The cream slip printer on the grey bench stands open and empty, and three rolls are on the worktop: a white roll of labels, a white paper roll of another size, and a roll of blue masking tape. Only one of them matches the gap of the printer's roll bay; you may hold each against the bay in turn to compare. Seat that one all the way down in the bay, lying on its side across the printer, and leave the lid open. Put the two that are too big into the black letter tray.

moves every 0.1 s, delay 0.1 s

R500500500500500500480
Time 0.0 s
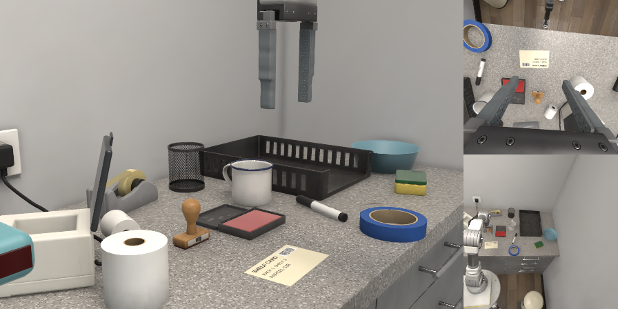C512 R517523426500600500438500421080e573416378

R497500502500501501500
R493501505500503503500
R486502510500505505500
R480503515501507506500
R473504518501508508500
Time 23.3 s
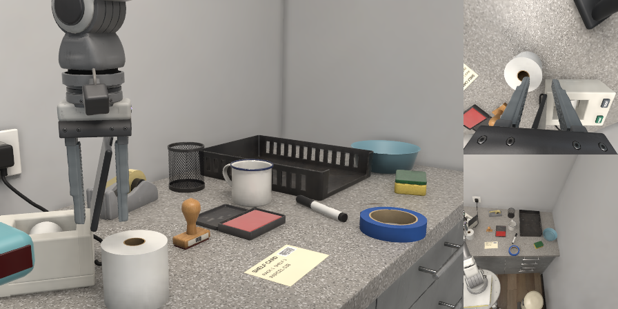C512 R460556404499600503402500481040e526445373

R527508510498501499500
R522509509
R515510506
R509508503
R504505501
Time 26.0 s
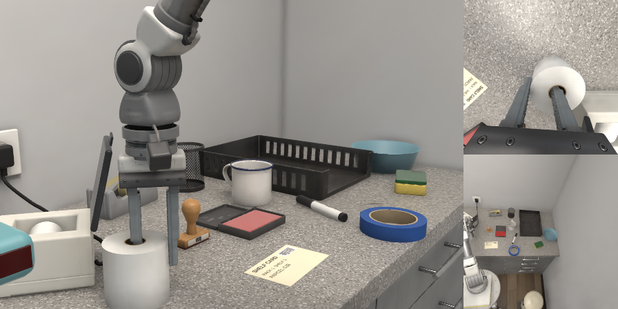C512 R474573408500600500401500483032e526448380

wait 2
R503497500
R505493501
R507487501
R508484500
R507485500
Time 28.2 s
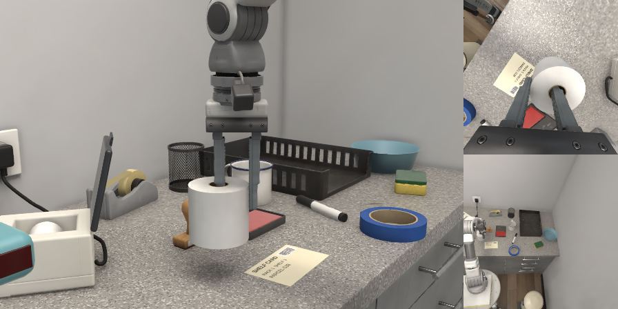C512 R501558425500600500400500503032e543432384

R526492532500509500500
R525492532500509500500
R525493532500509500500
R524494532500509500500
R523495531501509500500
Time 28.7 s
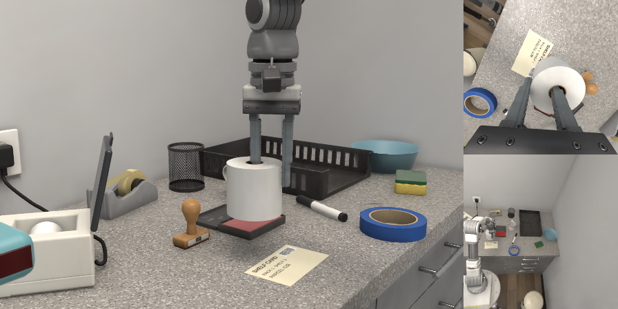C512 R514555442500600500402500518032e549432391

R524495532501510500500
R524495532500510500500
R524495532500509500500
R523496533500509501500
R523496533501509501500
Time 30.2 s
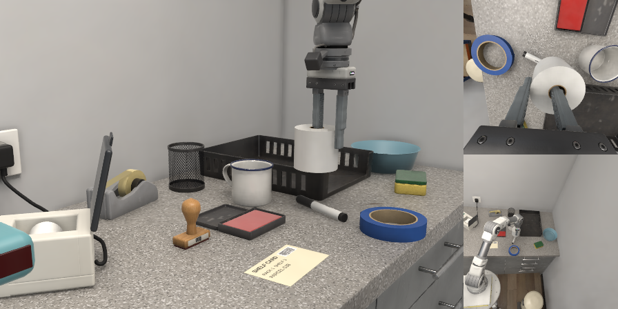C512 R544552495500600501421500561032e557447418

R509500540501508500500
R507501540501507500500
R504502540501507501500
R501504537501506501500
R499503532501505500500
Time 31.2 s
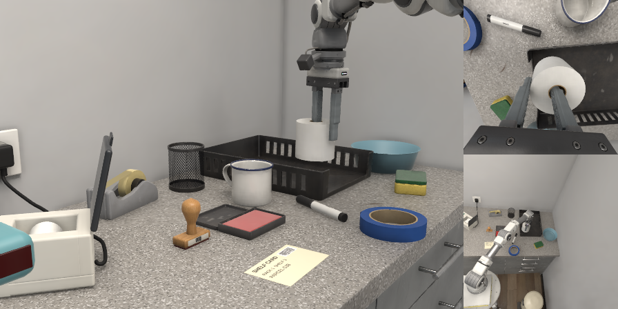C512 R546554523500600502433499574032e565481439

R500499500
hold
R499501500
R499504501
R499508502
R500511502
R500514501
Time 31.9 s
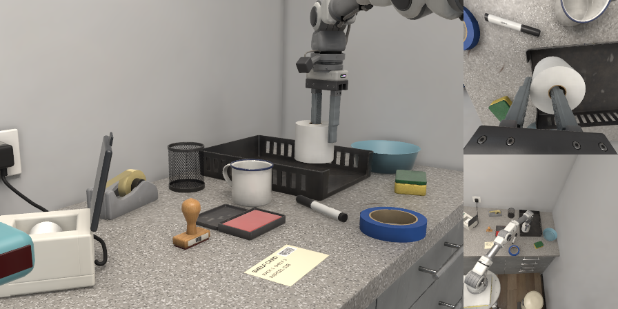C512 R546555524500600502433499574032e565483439

R499515501
R498516501
R499517501500500500500
R500517500
R500517499
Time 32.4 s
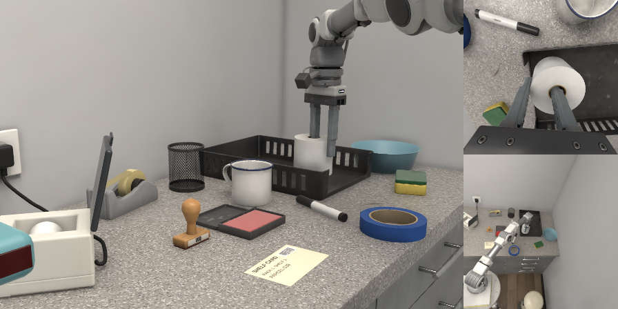C512 R546563524500600502433499574032e565488440

R499515499500500500500
R499514500
R500511501
R501507501
R500504500
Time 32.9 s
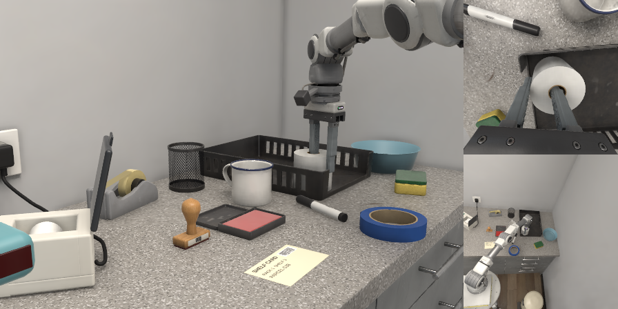C512 R546571524500600501433499574032e566493441

R500502500
hold
hold
R500502500499500500514
R500502500499500500506
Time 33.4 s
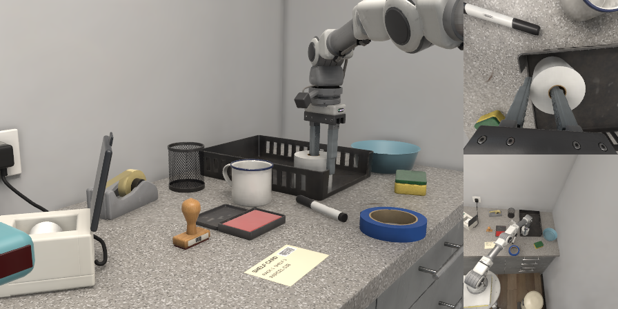C512 R546572524500600501433499574032e566494441

R500501501500500500500
hold
R500500500
hold
hold
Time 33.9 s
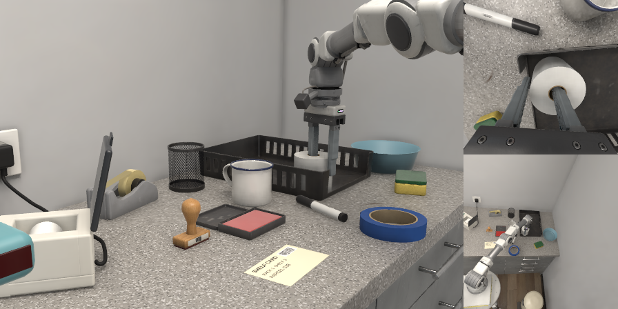C512 R546573524500600501433500574038e566496441

R500496500
R499492500
R499487499
R500484499
R500482500
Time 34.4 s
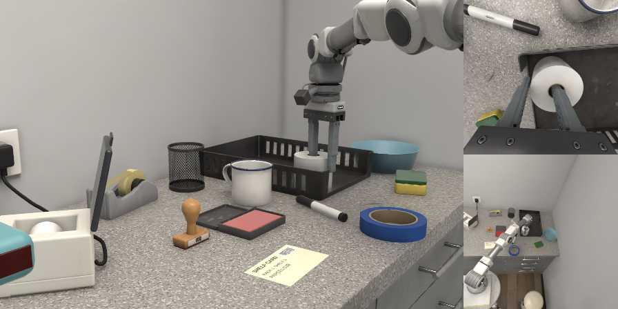C512 R546570524500600501433499574038e566493441

R499482500
R499483501
R500485500
R501489500
R500493500
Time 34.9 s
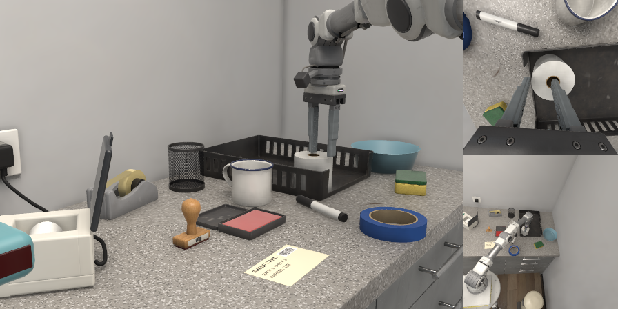C512 R545562524500600501433499574038e566489441

R500496500
hold
hold
hold
R503498495501498499500
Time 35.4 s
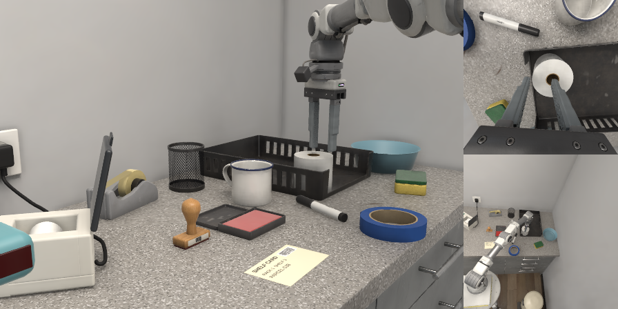C512 R546559524500600501433499574038e566488441

R507496489502496498500
R511492481503494496500
R515492476504492495500
R517493472505490494500
R518496470506489494500
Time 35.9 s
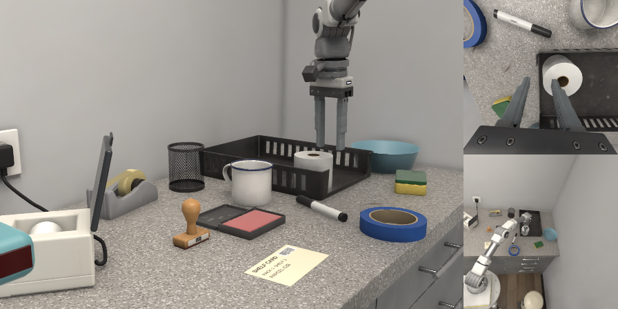C512 R550557518504600505428500569038e561469433

R517500470506489495500
R517502471506489495500
R517503473507490495500
R517503474507490495500
R516504475507490495500
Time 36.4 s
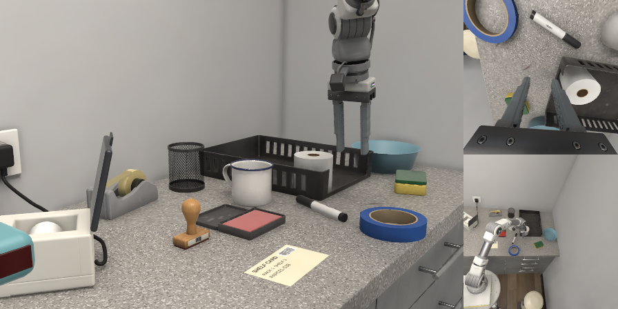C512 R558557504510598518416499554038e558449420

R515504476507490496500
R515505475508490496500
R516505474508489496500
R516506472508489496500
R517507472507490496500
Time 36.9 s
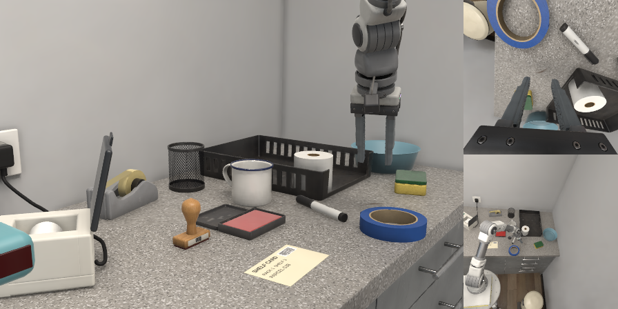C512 R566559491512593533407499538038e559438410

R517509470507490497500
R517511469507491497500
R517514470507492498500
R516518472506492498500
R514519475505494499500
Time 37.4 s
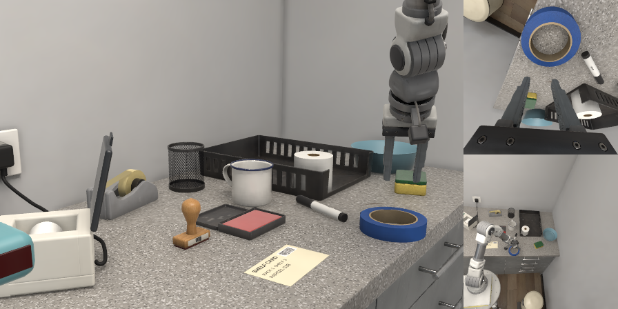C512 R574564476510588547402500522038e561433405

R510518479503496499500
R507514484502497500500
R505510490501498500500
R503505495
hold
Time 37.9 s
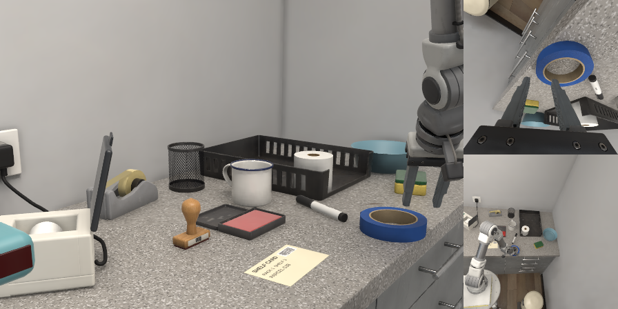C512 R580572467507585553401500514038e561437410

hold
hold
R500503501
R500506502
R500510502
R500512502
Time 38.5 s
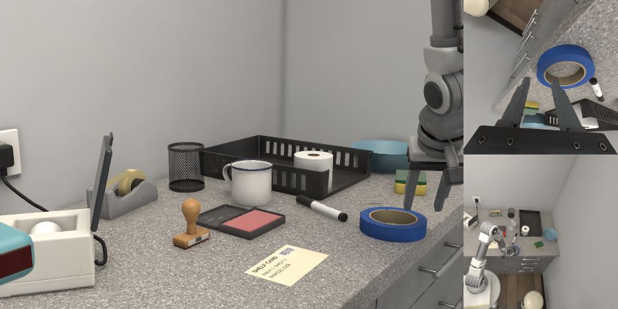C512 R580573467507585553401500514038e561438411

R500514502
R501515503
R500513503
R500511502
R501509501
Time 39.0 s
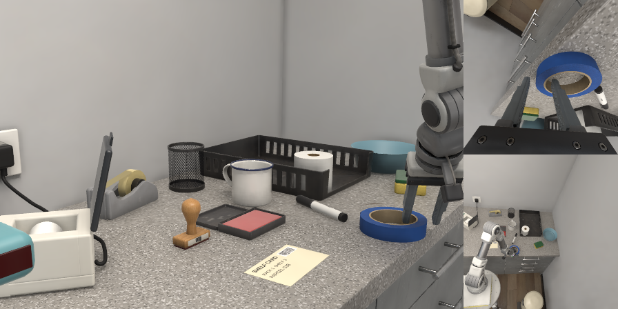C512 R580580468507585553401500514038e559444416

R501506501
R500503501
hold
hold
hold
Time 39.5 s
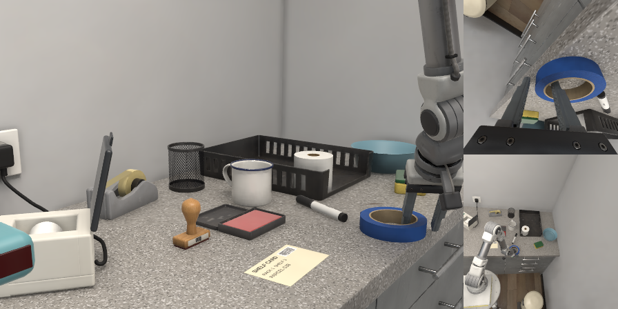C512 R580582469507585553401500514038e559446418

R500500500500500500492
hold
hold
R500500500500500500492
hold
R500500500500500500492
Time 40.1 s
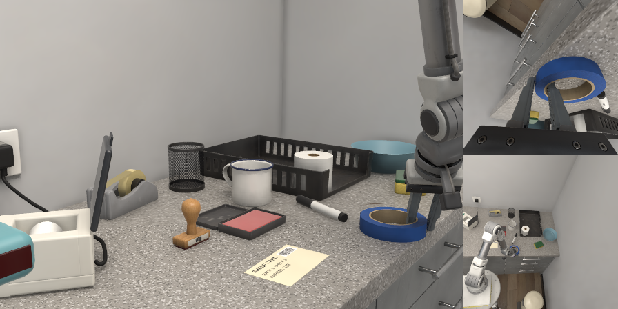C512 R580582469507585553401500514022e559446418

hold
R500500500500500500492
hold
R500500500500500500492
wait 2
R499497502
R499493504
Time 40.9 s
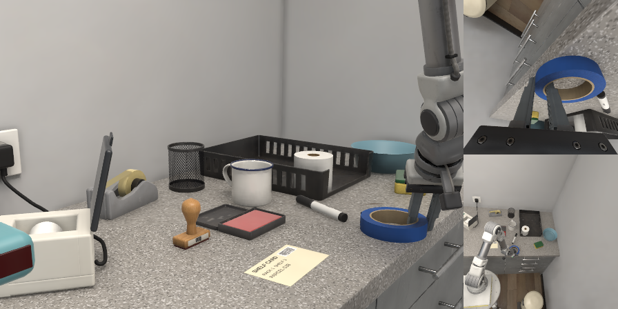C512 R580582469507585552401500514018e559446418

R498487506
R498485506
R498487505
R499492503
R499496502
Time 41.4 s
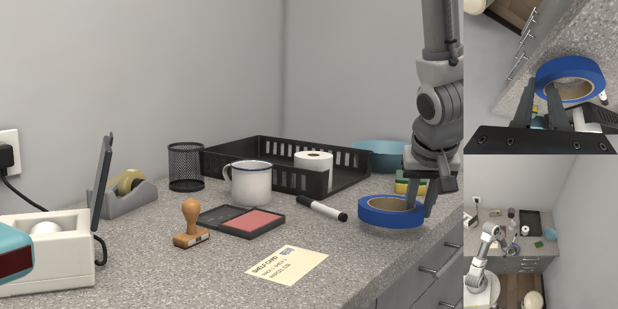C512 R579577471507585552401500514018e560442415

hold
hold
hold
R501496505
R502493512
R502489520
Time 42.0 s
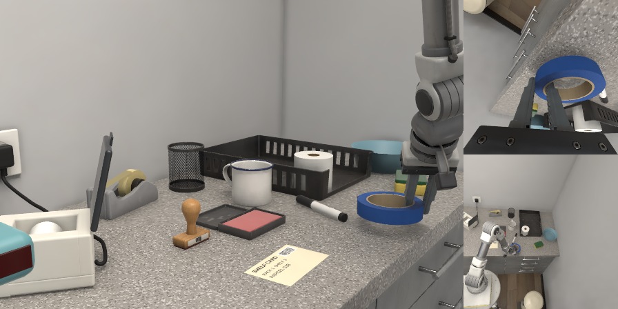C512 R579575473508585552401500514018e561441414

R501487524
R501485528
R503484531
R503484534
R503485536501500500500
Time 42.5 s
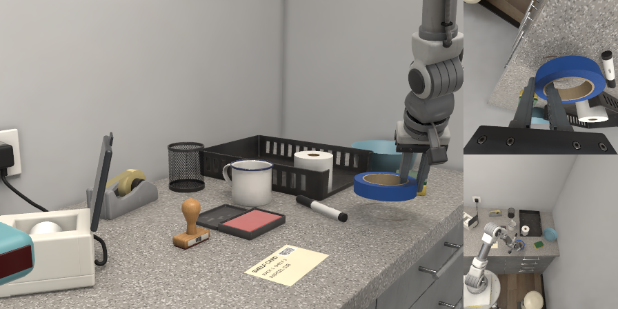C512 R580569486508585552401500514018e566439415

R503489536
R503492536
R503493537
R503493537
R503493537
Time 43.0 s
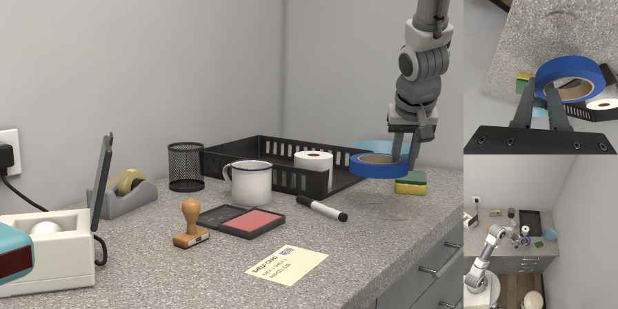C512 R581564504508585553401500514018e571441419

R502494536
R501494536
R500495537
R498496537
R496497537
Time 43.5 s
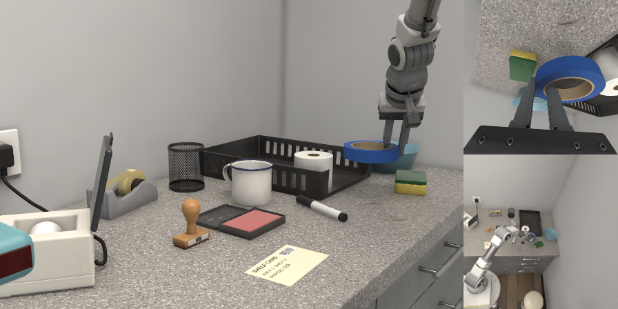C512 R582561523508585553401500514018e576447426

R492499536
R490500535
R486501534
R483501533
R481503532
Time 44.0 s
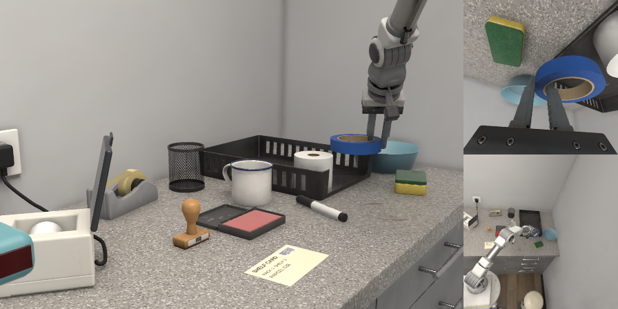C512 R577561540508585553401500514018e577460434

R479504531
R480505527
R483504522
R487502516
R491501510
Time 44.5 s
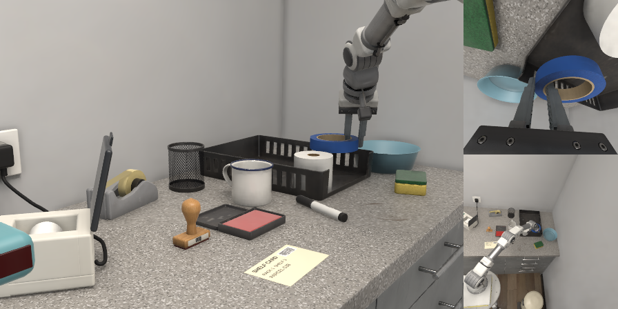C512 R568563554508585553401500514018e574477441

R495500504
R498500501
hold
hold
R500503501
R500507501
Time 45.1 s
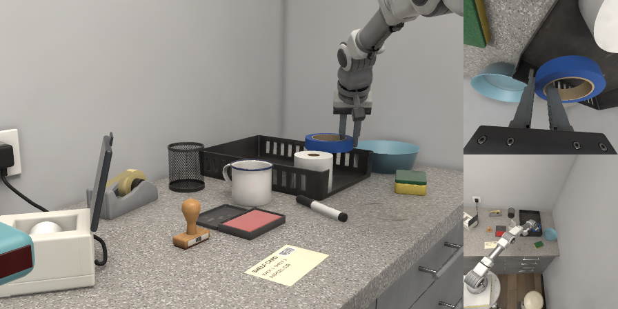C512 R566564555508584553401500514018e573482442

R500513501
R500516501
R500518501
R500520501
R500521501
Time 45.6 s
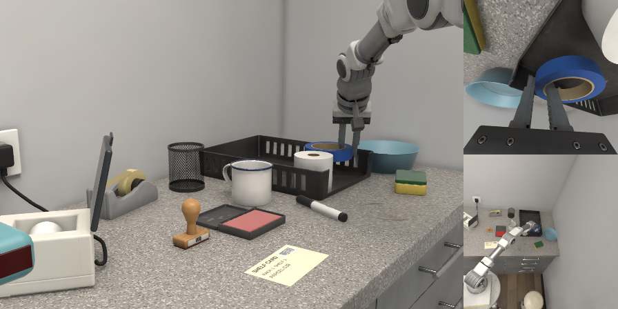C512 R566570556508585553401500514018e573487442

R500521500
R500518500
R500514499
R499511500
R499507500
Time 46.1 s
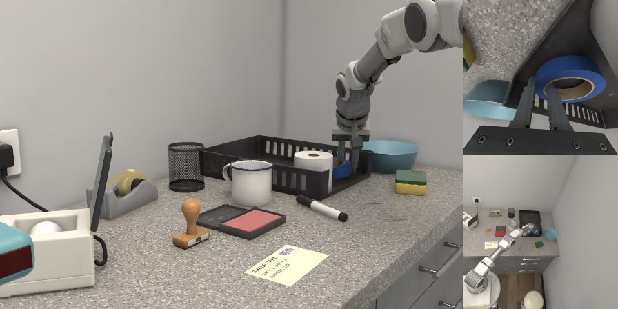C512 R566579556508585553401500514018e573495443

R499504500
hold
hold
R500501500500500500522
hold
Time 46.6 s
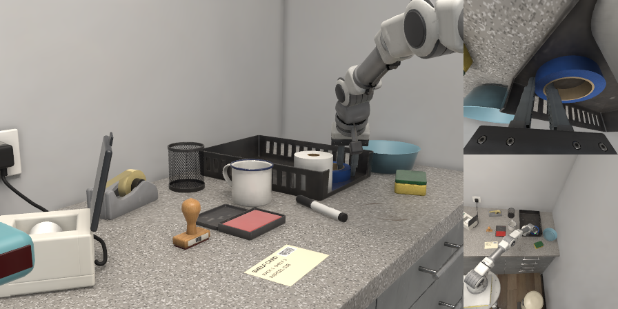C512 R565581556507585553401500514018e574496443

hold
hold
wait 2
R500494499
R500487498
R500479496
